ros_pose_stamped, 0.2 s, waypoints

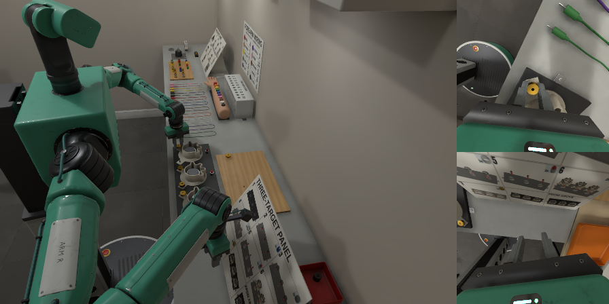R 339 -424 198, 0 0 -100, 15 -99 0, 36. L 394 323 23, 0 1 -100, 98 18 0, 22. Base. Camera 215 -825 900, 29 73 -62, 94 -34 3
right_pose: {position: {x: 0.3388, y: -0.4236, z: 0.1978}, orientation: {x: -0.997, y: -0.074, z: 0.002, w: 0.001}}
right_gripper: {position: 0.0363}
left_pose: {position: {x: 0.3940, y: 0.3229, z: 0.0228}, orientation: {x: -0.642, y: -0.767, z: -0.003, w: 0.003}}
left_gripper: {position: 0.0221}
base: {forward: 0.0000, left: 0.0000, turn_left: 0.000}

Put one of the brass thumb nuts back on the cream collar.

right_pose: {position: {x: 0.3389, y: -0.4238, z: 0.1980}, orientation: {x: -0.997, y: -0.074, z: 0.001, w: 0.001}}
left_pose: {position: {x: 0.3939, y: 0.3210, z: 0.0207}, orientation: {x: -0.642, y: -0.767, z: -0.002, w: 0.002}}
left_gripper: {position: 0.0000}
